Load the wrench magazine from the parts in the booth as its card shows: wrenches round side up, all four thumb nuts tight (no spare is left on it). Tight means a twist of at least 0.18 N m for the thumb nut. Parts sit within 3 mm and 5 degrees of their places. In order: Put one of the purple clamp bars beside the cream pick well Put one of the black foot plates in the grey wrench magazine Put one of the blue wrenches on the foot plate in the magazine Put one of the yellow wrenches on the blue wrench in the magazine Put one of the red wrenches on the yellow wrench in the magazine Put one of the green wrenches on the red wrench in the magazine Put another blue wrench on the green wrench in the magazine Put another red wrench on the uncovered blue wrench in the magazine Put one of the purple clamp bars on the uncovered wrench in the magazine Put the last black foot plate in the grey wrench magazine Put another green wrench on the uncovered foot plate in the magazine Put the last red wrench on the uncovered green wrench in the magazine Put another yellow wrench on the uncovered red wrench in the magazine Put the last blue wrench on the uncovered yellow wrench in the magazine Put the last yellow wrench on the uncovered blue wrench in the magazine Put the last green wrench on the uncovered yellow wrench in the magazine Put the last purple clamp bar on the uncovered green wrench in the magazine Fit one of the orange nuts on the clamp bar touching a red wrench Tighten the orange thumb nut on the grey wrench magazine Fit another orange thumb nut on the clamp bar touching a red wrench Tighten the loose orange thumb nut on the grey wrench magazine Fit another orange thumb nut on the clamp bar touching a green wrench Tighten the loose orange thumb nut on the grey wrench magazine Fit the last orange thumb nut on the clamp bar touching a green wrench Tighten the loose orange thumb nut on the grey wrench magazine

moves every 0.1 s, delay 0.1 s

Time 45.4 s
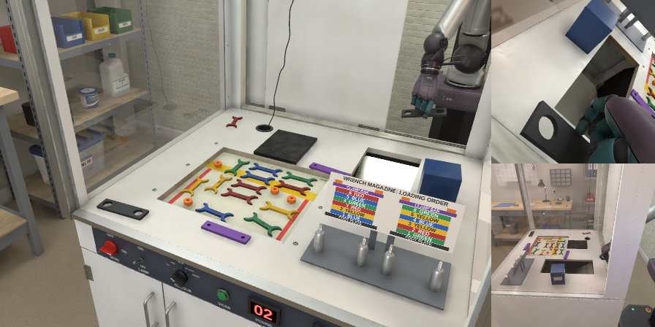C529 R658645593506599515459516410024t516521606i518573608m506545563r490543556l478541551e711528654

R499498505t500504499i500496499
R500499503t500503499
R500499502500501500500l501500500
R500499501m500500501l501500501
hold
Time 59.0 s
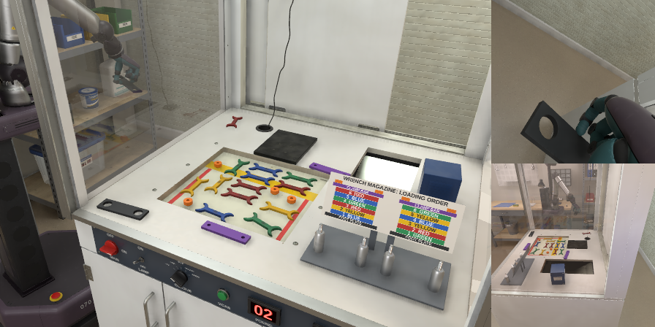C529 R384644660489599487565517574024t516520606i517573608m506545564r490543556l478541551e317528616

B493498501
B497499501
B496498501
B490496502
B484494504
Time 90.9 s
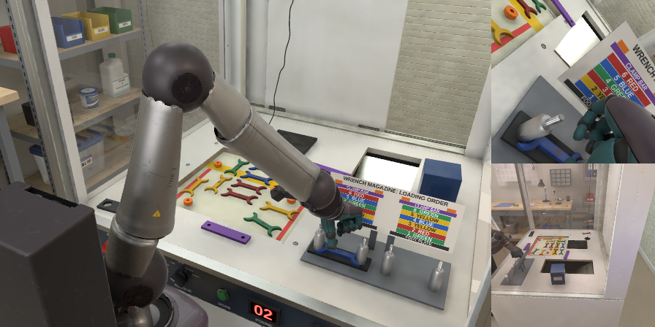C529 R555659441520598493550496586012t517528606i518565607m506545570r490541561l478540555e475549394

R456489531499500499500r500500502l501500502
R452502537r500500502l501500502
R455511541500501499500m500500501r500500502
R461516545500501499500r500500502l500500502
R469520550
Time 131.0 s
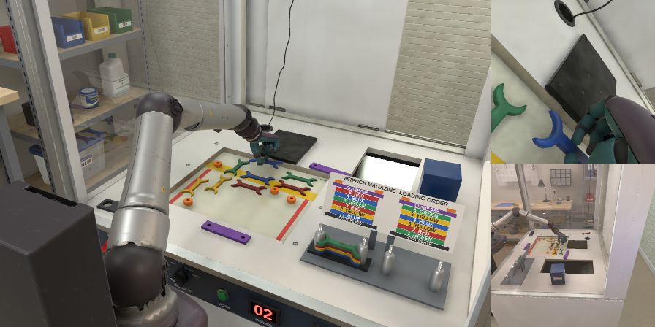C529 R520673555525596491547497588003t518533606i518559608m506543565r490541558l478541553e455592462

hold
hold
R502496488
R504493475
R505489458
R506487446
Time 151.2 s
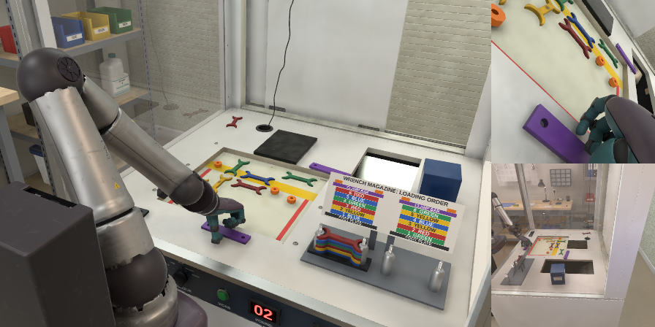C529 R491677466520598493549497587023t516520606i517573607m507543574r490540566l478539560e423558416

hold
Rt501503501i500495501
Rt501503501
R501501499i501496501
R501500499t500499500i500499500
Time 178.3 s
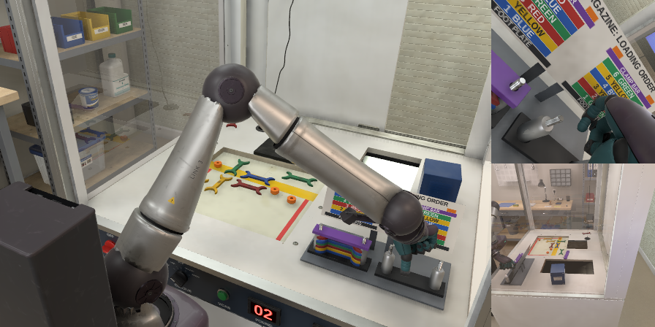C529 R589657422523597494548494588032t515515608i516579608m507543573r490539563l479539558e493563419

R444494532499500500500r500501501l500500501
R440500534r500501501
R439502535m500500501r500501501
R438504536
R438504537r500500501
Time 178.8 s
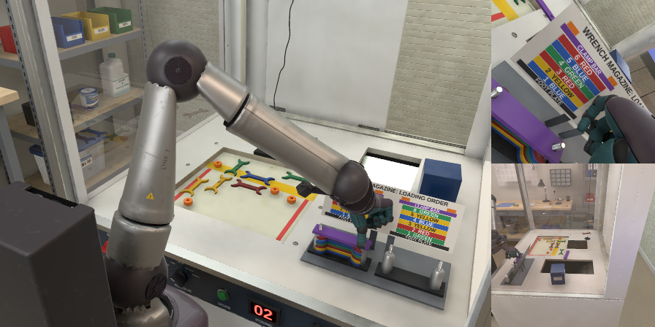C529 R567652436524597494548494588031t515515607i516579608m507543574r490540565l479539560e472553414

R439504537499500500500
R441505538
R445506541e476496486
R455507548e481501506
R468508556
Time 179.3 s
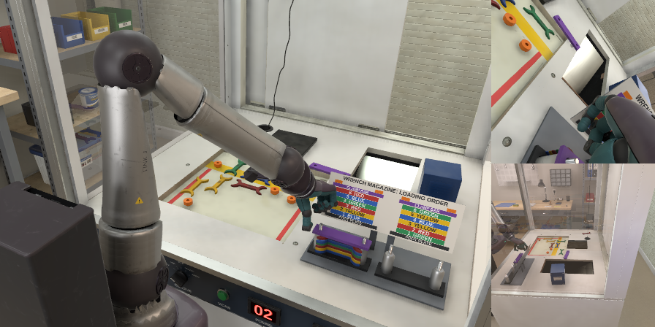C529 R541654453524597493548495588031t515515607i516579608m507543574r490540566l479539560e457548403

R486511562
R499514566499500500500
R508516566
R511517566
R511516566e497537561
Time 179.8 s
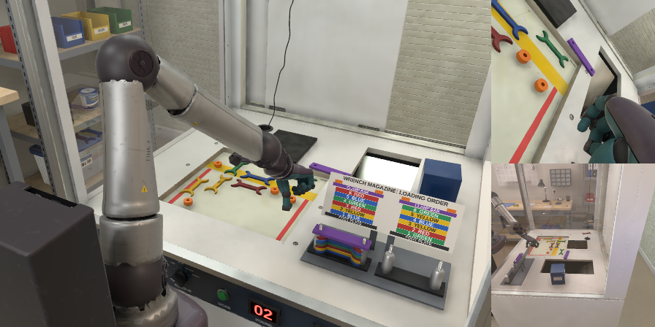C529 R535659479524597491548496588031t515515607i516579608m507543574r490540566l479539560e453555422

R511515566e495542559
R511514567
R511514567500499499500
R512515566
R512515565
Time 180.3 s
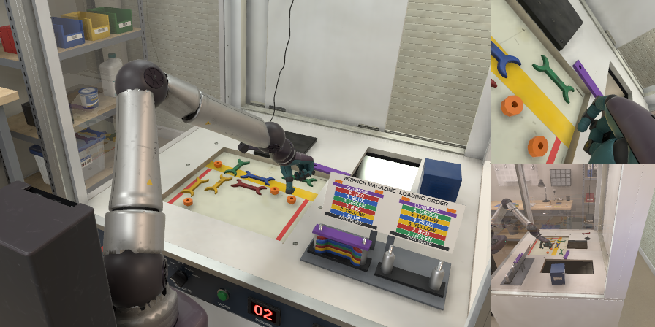C529 R540666509524597491548497588031t515515607i516579608m507543574r490540566l479539560e452573448

R512514563e507556539
R511513559500500500500
R509511549
R508509537
R506505521
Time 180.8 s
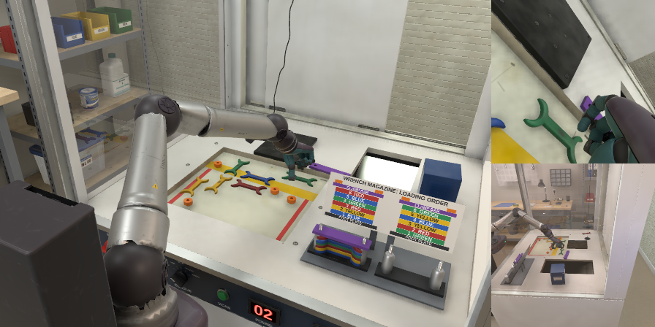C529 R545673536524597490547498588031t515515607i516579608m507543574r490540566l479539560e455596464

hold
hold
hold
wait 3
R502499498
hold
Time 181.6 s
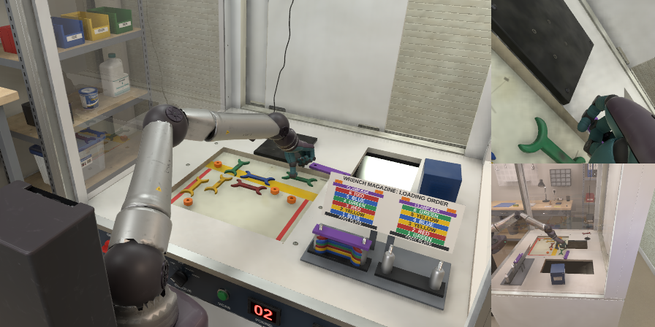C529 R546674541524597490547497588031t515515607i516579608m507543574r490540566l479539560e457601466

hold
hold
hold
R500503498t502512499i502488500
R500508498
R500514498i501489500
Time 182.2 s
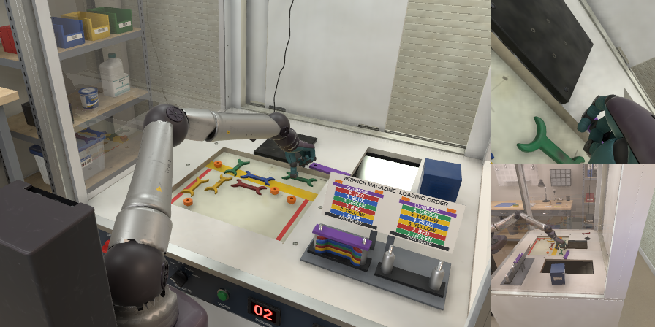C529 R546674541524597490547497588028t516517607i516577608m507543574r490540566l479539560e458601466

R500517499i500498500
R500517499t499496499i500498498m500500499r500500499l500500499
R499514498t499496500i500499500m500501500r500501500l501500500
R500508498t500501500r500501500
Rr500500501
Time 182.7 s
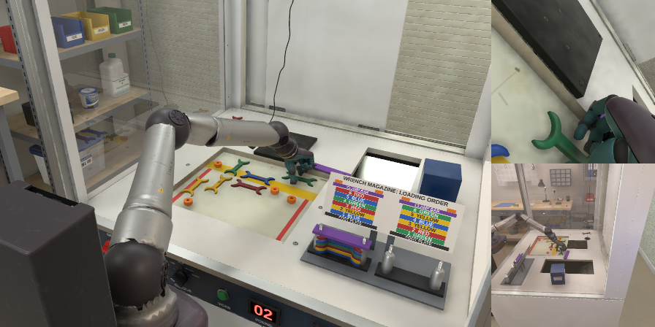C529 R546681541524597490547497588016t516524606i517566607m507543574r490540566l479539559e458603467

Rt501504500
Rt501502499i501496499m500500499r500500499
Rt501505498i501493497m500500497r500500497l500500498
Rt501508497i502491496l500500497
R500501498500501500500t501508498i501492497m500500497r500500497
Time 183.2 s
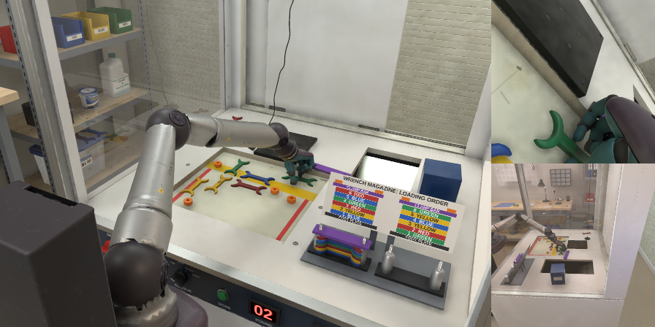C529 R546682541524597491547497588010t517528605i518562606m507544573r490540565l479539559e458604467

Rt501506499i501494499m500500497r500500497l501500497
Rm500500497r500500497
Rt501507498i501493498m500500497r500500497l501501498
R501501499500499500500t501507497i501492497m500500497r500500497l500500498
Rt501507497i502491496m500500497l500500498
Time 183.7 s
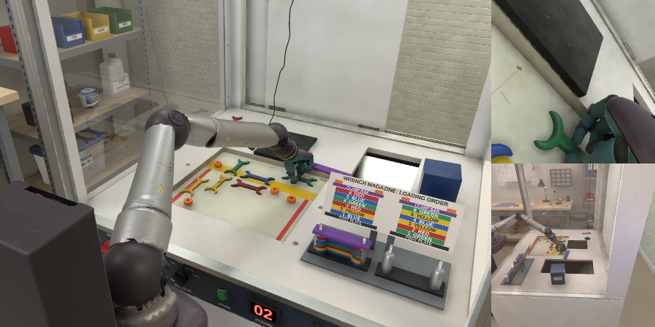C529 R546682541524597490548497588003t517533605i519559606m507544568r490540561l480539555e458604467

R501500499500500500500i502491496m500500497r500501497l500500498
R501498498
R500495498m500501498l500501499
R501489498
R501482498t500504498i500494497m500501498r499501499l500501499
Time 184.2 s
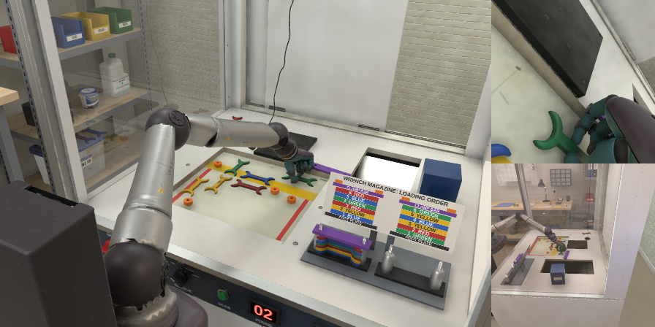C529 R546681541524596490548497588003t518534606i519559607m507544564r490541557l479540552e458603467

R501475498t500501498i500496498l500501499e498493497
R501477498m499500500r499502499e498494498
R500484498m500500501e499497499
Rt499502499r500501500
hold
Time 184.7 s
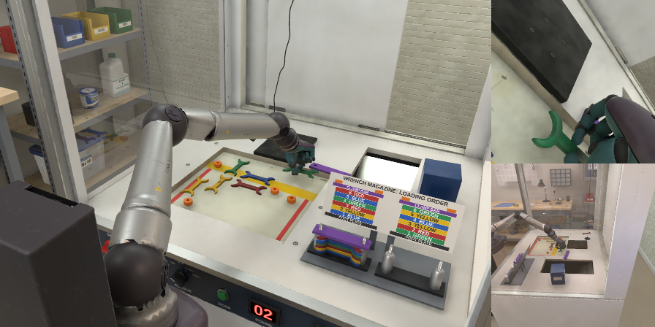C529 R547673540525596490548497588004t518533606i519559607m506545563r490543556l478541551e457600466

hold
hold
R498496488
R496492475
R493487459
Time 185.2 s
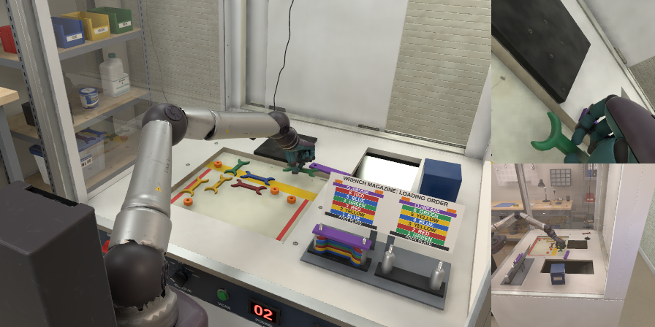C529 R546673540524596490548497588004t518533606i519559607m507545563r490543556l478541551e457599465

R492483447500500501500e488455475
R490482439e489450469
R489482435500500501500e492449463
R488484433t500503498i501495498e495449458
R488486432500500501500t500504497i501494497e499452454
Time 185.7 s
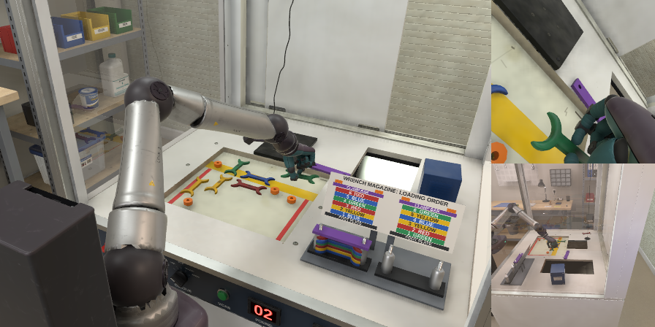C529 R542665515524597491548496588004t518533606i519559607m507545563r490543556l478541551e451575450

R489485432t500505497i501493496e501455452
R489484433500500501500t500506497i501492496m500500499e501459449
R489482434500500501500t500507496i501491495e499463446
R488482434500500502500i502491495e498467444
R491481433t500509496i502489495e498471442
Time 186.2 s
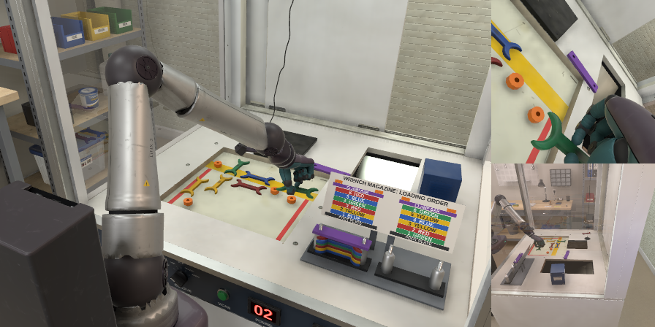C529 R537659489523597492548496588004t518533606i518559607m507545563r490543556l478541551e452560431

R496482432e500475441
R507484434500500501500e506481447
R520487437e511487459
R536490444500500501500e516495482
R547493452t501508495i502491494r500500499e522501504
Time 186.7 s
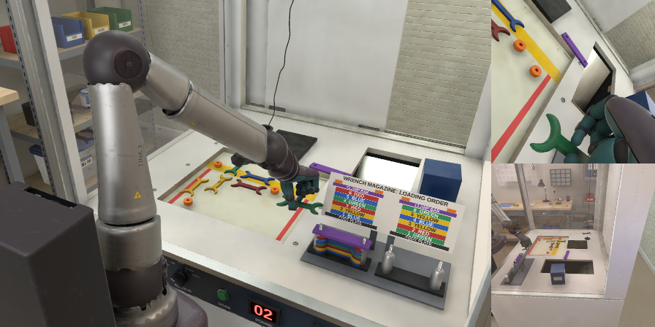C529 R536652461522597493548496588004t517533607i518558608m507545562r490543556l478541551e453549407

R555497459500500501500t500505497i501494496l500501500e529508522
R559499463500500501500e536512531
R561501465e542516532
R560501466t500506496i501492495e546519529
R560501467t500507496i502492495e550521524
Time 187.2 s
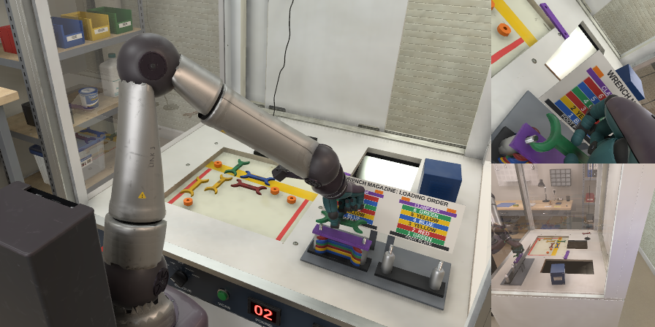C529 R559651443520598492548497588004t517533607i518558608m507545562r490543556l478542551e466552414

R560501467501500501500t500508495i502491494e552523518
R558502467t500509495i502490494e553525512
R554504469e551525506
R543505474e542522502
R532506480
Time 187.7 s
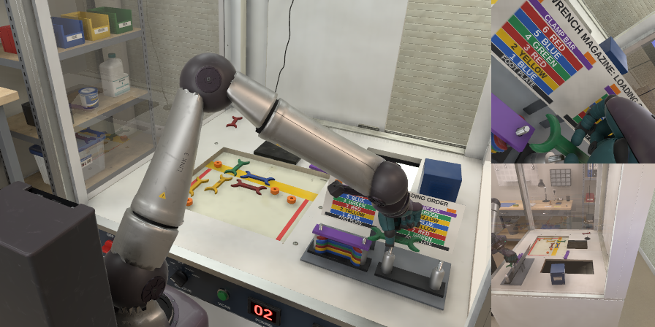C529 R585652429519598493547497588004t517533607i518558608m507545562r490543556l478542551e488562422

R518504488
hold
Rt500506496i501493496
R499499499t500504497i501495497
Rm500500501
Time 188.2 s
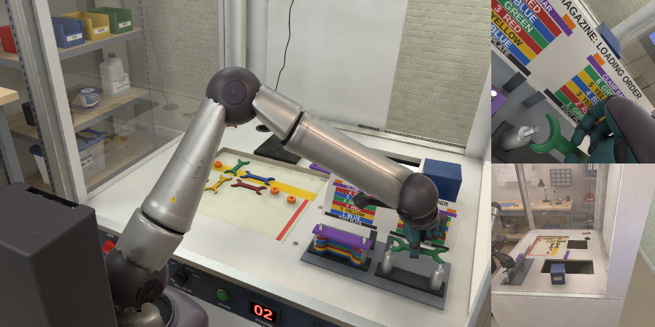C529 R593654424519598493547497588004t517533607i518558608m507545562r490543556l478542551e496566421

Rt500504498r500500501l501499500
hold
hold
R498499500
hold
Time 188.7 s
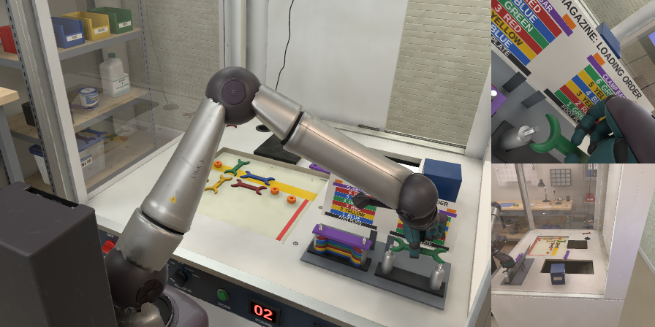C529 R593654424519598493548497588004t517533607i518558608m507545563r490543556l478541551e496566421

R498499500
hold
hold
R499507499502501503500
R499516499503503505500
R499523498
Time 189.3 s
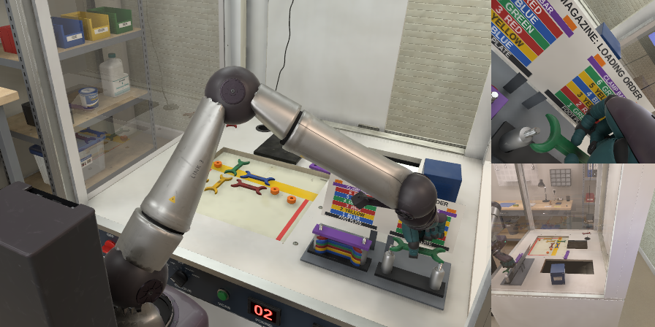C529 R593654424518598494548497588004t517533607i518558608m507545563r490543557l478541551e496566421

R499526499
R498527499499501498500
R497528500498500496500e506508507
R497526500497500495500
R498522500497500496500
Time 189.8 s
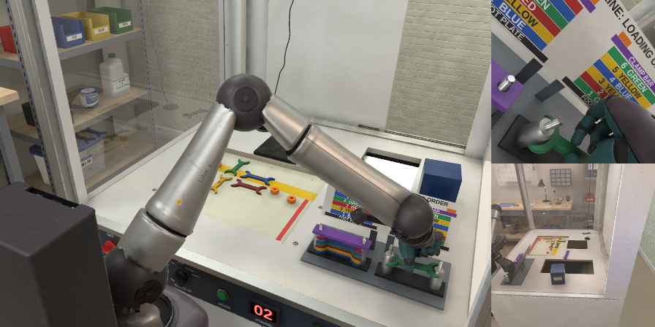C529 R593665424516598494550497586004t517533607i518558608m507545563r490543557l478541551e501570422

R499517500
R499512499498500499500
hold
R499502499
Ri501494497
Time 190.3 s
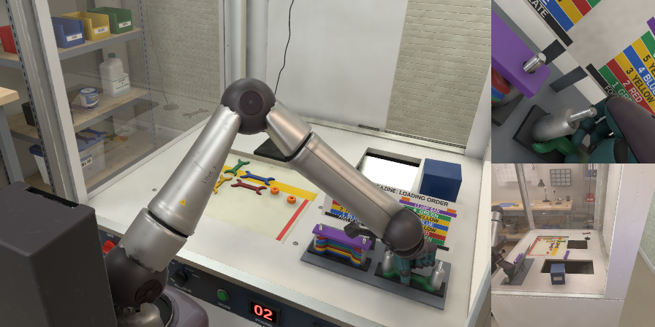C529 R593672424520598491550498587004t517533607i518558608m507545563r490543557l478541551e502572424

Rt500505497i501493496
Rt501506497i502492496r500500499
Rt501507496i502491495
Rt500504498i501495498
Rt499500500i499500500r500500501
Rt499498500i499502500
Rt500495500i499505500
R498496498t500494500i499507500m500499503r500499502l500499501
R497489495t501495501i499508500m500499506l500499503
R495478493t501499500m500498507r500498506l501498504
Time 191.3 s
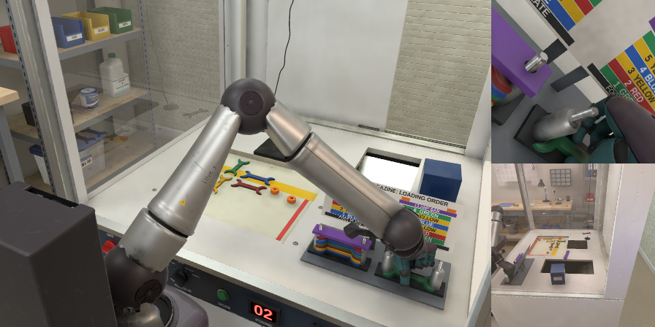C529 R592673424520598491550498587010t516529606i518563608m507545564r490542557l478541551e502572424

R495466492t501501500i500501500m499500506l501499506
R493456496i500499500m499500505r500500504
R488448502i500498500m500500503r500500502l500500503e470479495
R476454513r500500502l500500502e461477497
R461470523m500500501r500500502e454476497
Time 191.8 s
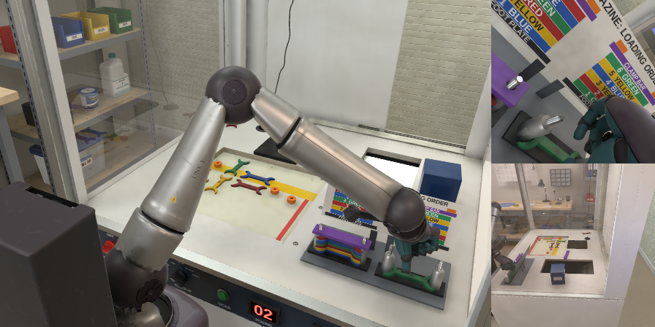C529 R590658422520598491550498587012t518528607i517566608m506543573r490541564l479539558e495565421

R449487530r500500502e450476494
R444497534500499499500e450478490
R442501534e451480485
R442501533e453481480
R442501533e456483476
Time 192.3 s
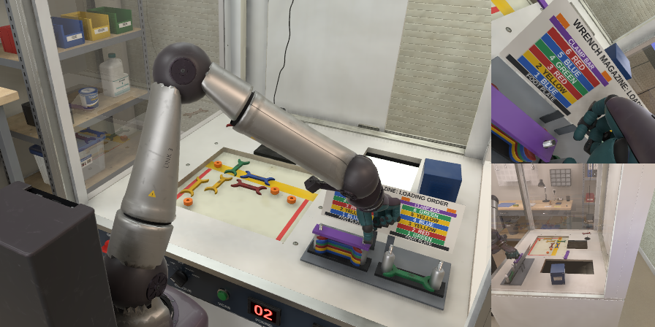C529 R570651435521597491549497587011t518528607i517566607m506543574r490540566l479539559e473555418

R443502533e461486474
R443505534e466489474
R443507534e471491475
R445508536500499499500e475494482
R448508540
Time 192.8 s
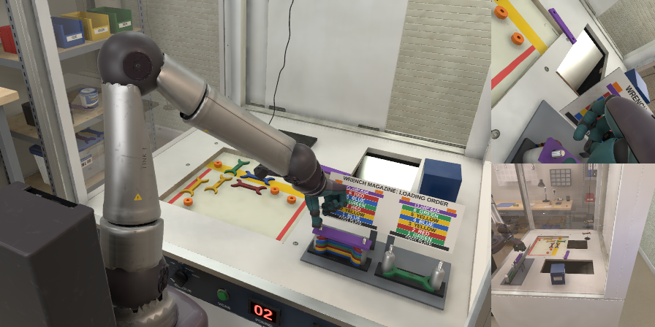C529 R545653450521597491549498587012t518528607i517566607m506543574r490540566l479539559e457549408

R454509546
R461512551
R468514556
R473516559500500499500
R476517560
